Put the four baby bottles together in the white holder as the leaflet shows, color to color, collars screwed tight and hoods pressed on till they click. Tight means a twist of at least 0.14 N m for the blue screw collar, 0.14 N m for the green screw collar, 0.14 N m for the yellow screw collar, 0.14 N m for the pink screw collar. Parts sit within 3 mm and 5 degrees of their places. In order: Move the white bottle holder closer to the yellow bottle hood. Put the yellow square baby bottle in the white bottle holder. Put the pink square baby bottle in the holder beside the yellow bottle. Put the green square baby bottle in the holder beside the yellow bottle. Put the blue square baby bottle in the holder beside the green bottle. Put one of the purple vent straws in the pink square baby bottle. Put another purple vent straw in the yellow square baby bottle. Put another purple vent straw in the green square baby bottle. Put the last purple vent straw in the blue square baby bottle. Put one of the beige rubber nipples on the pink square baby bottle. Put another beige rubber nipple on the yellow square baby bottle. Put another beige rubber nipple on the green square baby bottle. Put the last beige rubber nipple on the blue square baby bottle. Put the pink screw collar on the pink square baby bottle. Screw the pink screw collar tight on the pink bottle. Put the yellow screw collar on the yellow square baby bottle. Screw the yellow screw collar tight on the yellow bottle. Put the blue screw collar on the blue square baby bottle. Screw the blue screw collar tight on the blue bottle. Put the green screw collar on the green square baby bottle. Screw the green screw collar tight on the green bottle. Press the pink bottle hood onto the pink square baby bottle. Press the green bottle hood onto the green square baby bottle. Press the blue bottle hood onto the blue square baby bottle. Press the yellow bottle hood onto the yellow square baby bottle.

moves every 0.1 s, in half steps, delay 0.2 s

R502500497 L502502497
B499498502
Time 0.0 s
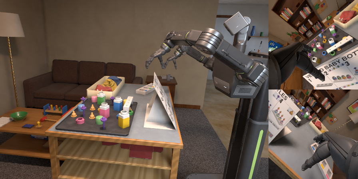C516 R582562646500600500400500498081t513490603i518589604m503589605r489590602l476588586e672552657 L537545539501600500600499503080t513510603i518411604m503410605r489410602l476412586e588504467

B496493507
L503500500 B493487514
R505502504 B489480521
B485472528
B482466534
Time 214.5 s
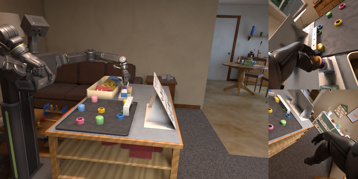C516 R409548436500600499598500518056t513505605i520574605m505574605r491534555l482533550e316513449 L487595627499600500463499593021t513478604i520445605m505445605r491465547l482465543e409544664

L499520502498500499500
L499526502
L499526502
L497522500
L497518500
L497514500
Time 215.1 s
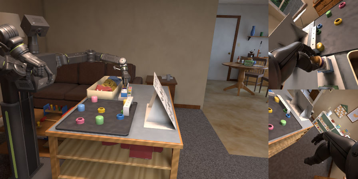C516 R409548436500600499598500518056t513505605i520574605m505574605r491534555l482533550e316513449 L487599627499600500463500593021t513478604i520445605m505445605r491465547l482465543e409546664

hold
hold
hold
Lt500493499i499504499m500503499
Lt500499500i500500501m500501500
Lt500501500i500499500m500499500
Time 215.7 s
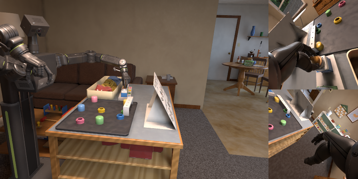C516 R409548436500600499598500518056t513505605i520574605m505574605r491534555l482533550e316513449 L487601627499600500463500593023t513480605i520444606m505444605r491465547l482465543e410547664

Lt500501500i500498500m500498500
Lt500502500i500498500m500498500
Lt500502500i500497500m500497500
Lt500508500i500491500m500491500r500500502l500500501
Lt500507500r500501503l500501504
Lr500501506
Ll500501502
Ll500500501
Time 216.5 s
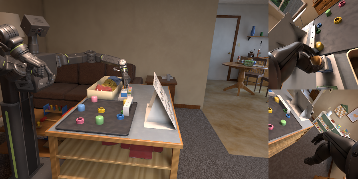C516 R409548436500600499598500518056t513505605i520574605m505574605r491534555l482533550e316513449 L487601627499600500463500593040t513487605i520435606m505435605r492465549l482466546e410547664

Lr500500502l500500501
hold
Lr500500502l500500501
L498492499l501500501
L497474498l501500501
L489454484t500505500i500495499m500494500e497470500
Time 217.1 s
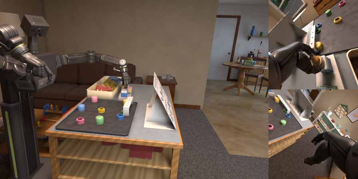C516 R409548436500600499598500518056t513505605i520574605m505574605r491534555l482533550e316513449 L487601627499600500463500593042t513488604i520434606m505434605r492466555l481466548e410547664

L478436463500498500500t500510500i500489499m500489500l500500501
L463440434500492500500
L448458407500486500500
L437484388500484500500e481460508
L432504382499484502500l500501501e488460499
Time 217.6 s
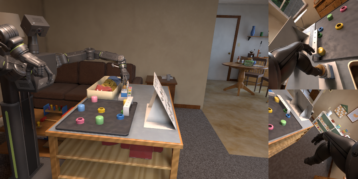C516 R409548436500600499598500518056t513505605i520574605m505574605r491534555l482533550e316513449 L484591620499600500461500592061t513497605i520424605m505424605r492466555l482467549e408542665

L429518379499484502500
L429524379499484502500
L427528378498484499500e516476472
L430526378498484499500e525484464
L430528378497484500500e533488454
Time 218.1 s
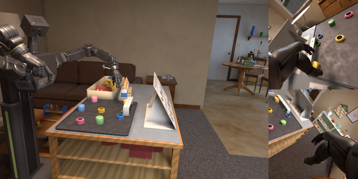C516 R409548436500600499598500518056t513505605i520574605m505574605r491534555l482533550e316513449 L469593593499600501449499586063t513498604i520423605m505423605r492466555l482467550e406533664

L433526378497484500500e538486441
L433528378497484500500
L433526378497484500500
L431526376498484499500
L430526378498484499500
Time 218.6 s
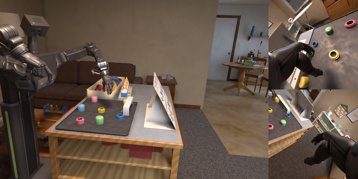C516 R409548436500600499598500518056t513505605i520574605m505574605r491534555l482533550e316513449 L455599567499600501439499580063t513498604i520423605m505423605r492466555l482467550e414529651

L432526379498482499500
L430526381497482500500e537508387
L430528381497482500500e531512378
L430528381498484499500e523516371
L432528382498484499500e516522368
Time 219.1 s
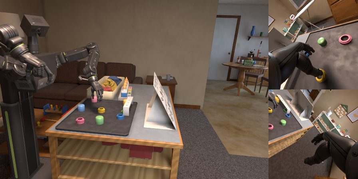C516 R409548436500600499598500518056t513505605i520574605m505574605r491534555l482533550e316513449 L443603544499600501431499572063t513498604i520423605m505423605r492466555l482467550e422530633

L434528386498484499500e506524368
L440530398498486499500e499526380
L448534414498490499500e496536401
L462536441498492499500e498544433
L477534467e503546467
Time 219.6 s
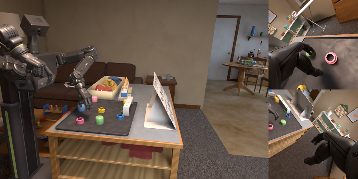C516 R409548436500600499598500518056t513505605i520574605m505574605r491534555l482533550e316513449 L430609520499600501423499564063t513498604i520423605m505423605r492466555l482467550e425534606

L488528486e504538485
hold
L497510500
hold
hold
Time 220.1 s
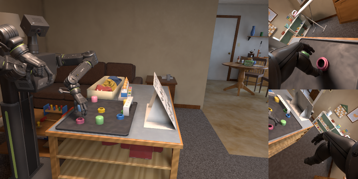C516 R409548436500600499598500518056t513505605i520574605m505574605r491534555l482533550e316513449 L426615514500600500422500562063t513498604i520423605m505423605r492466555l482467550e425543597

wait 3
L498516503499500502500e503520502
L498534503e507544508
L498548503e506554505
L499552502
L499546502500500500500
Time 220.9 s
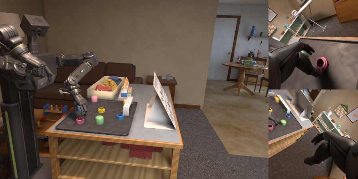C516 R409548436500600499598500518056t513505605i520574605m505574605r491534555l482533550e316513449 L426618514499600500422499562063t513498604i520423605m505423605r492466555l482467550e426549598

L499536502t500497500i500504500m500503500
L498524503t500491500i500510500m500508500
Lt500488500i500514500m500512500e500518503
L499506502t500488500i500512500m500512500
Lt500491500i500505500m500505500
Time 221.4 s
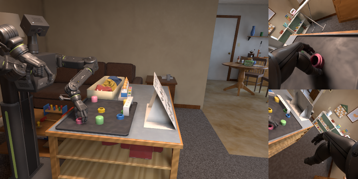C516 R409548436500600499598500518056t513505605i520574605m505574605r491534555l482533550e316513449 L426625514499600500422499562055t513495605i520427605m505426605r492466555l482467550e426554597

Lt500496500i499501500m500501499
Lt501486498i499506499m500505498r500500498l501499498
Lt502476495i498511498m500511497
Lt502474494i499513498m500512497r500500497l501500498
L499492504t502474494i498515498m500514497l500500498
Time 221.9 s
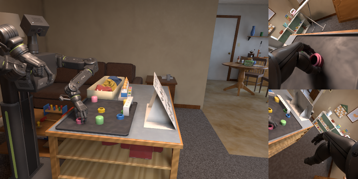C516 R409548436500600499598500518056t513505605i520574605m505574605r491534555l482533550e316513449 L426626514499600500422499562042t513489605i520434605m505434605r492466554l482467549e426556598

L500472507r500500498
L506452525500498500500i498515497m500514496r500500498l500500498
L515438552500494500500r500500498
L527438584500488500500r500500498l501499498e509448583
L536448611500484500500e505448602
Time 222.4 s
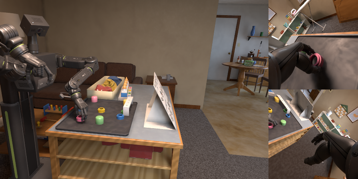C516 R409548436500600500598500518056t513505605i520574605m505574605r491534555l482533550e316513449 L427621516499600500421499562041t513488605i520435605m505435605r492466551l482467546e426554600

L539460626500482500500t502473493r500500498l500499498
L541470633500482500500
L542474636502482501500
L543476637502480501500m500513497r500499499l500499499e473474630
L544478640502480501500e462474628
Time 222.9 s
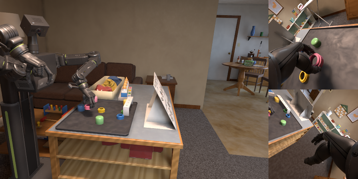C516 R409548436500600500598500518056t513505605i520574605m505574605r491534555l482533550e316513449 L434611539499600499415500553041t513489604i520435605m505435605r492466549l482466544e427545621

L544476640502480501500e452476627
L544476640502480501500e443480623
L547474639502480501500r500499499e435484617
L547476639500482500500e429490609
L547476639501482498500
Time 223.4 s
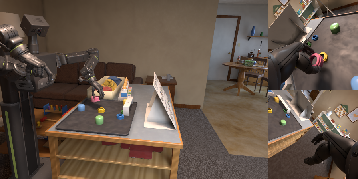C516 R409548436500600500598500518056t513505605i520574605m505574605r491534555l482533550e316513449 L444606567499600499408499540041t513488604i520435605m505435605r492465548l482465543e419541648

L547476639501480498500
L545476638501480498500
L545478638502476501500
L545478638502470501500e429506559
L545478638502462501500e438508548
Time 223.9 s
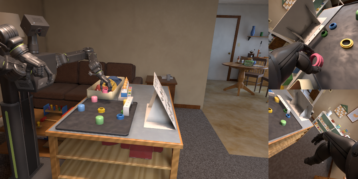C516 R409548436500600500598500518056t513505605i520574605m505574605r491534555l482533550e316513449 L454600596499600499404500527041t513488604i520435605m505435605r492464547l482465543e404541670

L543476637500456500500e445508538
L542476636501452498500e454508530
L543476637501450498500e462506523
L545478635501448498500e472506516
L545476635502448501500e477502513
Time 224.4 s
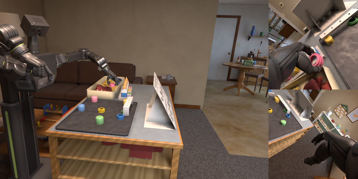C516 R409548436500600499598500518056t513505605i520574605m505574605r491534555l482533550e316513449 L463595624499600499400499499041t513488604i520435605m505435605r492464547l482465543e390544680

L546476634503448500500e488498506
L546474634503448500500t501473494i499513497e497494500
L546474634501448498500e505494496
L545474635501450498500e510488493
L543476634501450498500
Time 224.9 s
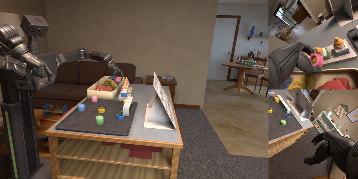C516 R409548436500600499598500518056t513505605i520574605m505574605r491534555l482533550e316513449 L473590652499600498407499463041t512488604i520435605m505435605r492464547l482465543e385544683

L543474634503448500500
L541476630503450500500
L540480622503452500500
L533490604503456500500
L527500584504462498500
